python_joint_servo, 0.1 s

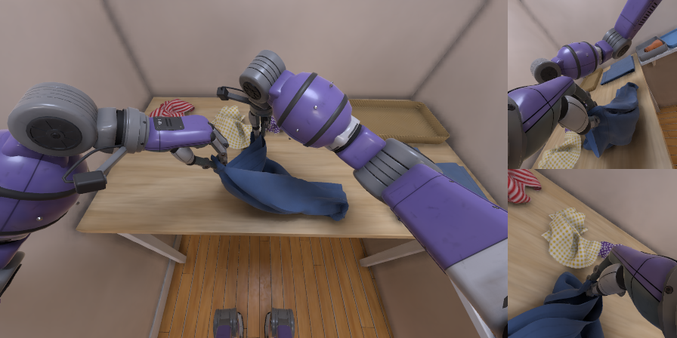R joints 83 14 -57 88 34 -99 61, 553 -10 922, -23 3 -97, 96 -13 -24, 0, tips 12 42 125, 25 50 126, 1 52 126, -10 43 56. L joints 48 47 -17 137 77 -71 -8, 382 79 1020, 13 -28 -95, -39 87 -31, 0, tips 18 -44 122, 24 -57 125, 6 -54 124, -10 -43 56. Torso joints 440. Base. Head 0 54. Camera 156 0 1313, 58 0 -81, 0 -100 0
right.servo_j([1.450, 0.236, -0.996, 1.534, 0.598, -1.736, 1.066])
right.gripper.move(0.000)
right.move_thumb(0.012, 0.042, 0.125)
right.move_index(0.025, 0.050, 0.126)
right.move_middle(0.001, 0.052, 0.126)
right.move_ring(-0.010, 0.043, 0.056)
left.servo_j([0.836, 0.820, -0.297, 2.399, 1.349, -1.241, -0.146])
left.gripper.move(0.000)
left.move_thumb(0.018, -0.044, 0.122)
left.move_index(0.024, -0.057, 0.125)
left.move_middle(0.006, -0.054, 0.124)
left.move_ring(-0.010, -0.043, 0.056)
torso.move(0.440)
base.move(0.000, 0.000, 0.000)
head.move(-0.001, 0.949)

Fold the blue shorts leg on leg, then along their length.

right.servo_j([1.476, 0.276, -0.971, 1.631, 0.609, -1.793, 1.080])
right.move_thumb(0.018, 0.072, 0.114)
right.move_index(0.020, 0.037, 0.121)
right.move_middle(0.005, 0.039, 0.119)
left.servo_j([0.870, 0.827, -0.280, 2.372, 1.393, -1.257, -0.158])
left.move_thumb(0.017, -0.059, 0.115)
left.move_index(0.022, -0.048, 0.121)
left.move_middle(0.006, -0.047, 0.120)
left.move_ring(-0.010, -0.042, 0.056)
